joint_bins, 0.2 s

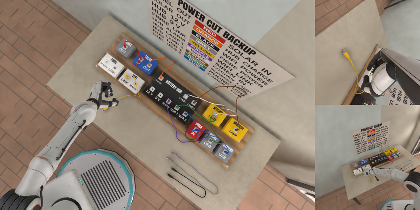R joints -43 24 109 -10 12 -69, 562 407 96, 64 -22 -74, -10 93 -36, 9, tips 25 45 155, 25 89 157, 9 61 106, -14 57 94, -30 56 85. Torso joints 487. Base. Camera 651 96 1277, 7 13 -99, 86 -51 0

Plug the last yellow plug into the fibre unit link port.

129 129 120 149 154 100 16 128 128 128 128 128 128 128 128 128 128 128 128 128 128 128 128 128 128 128
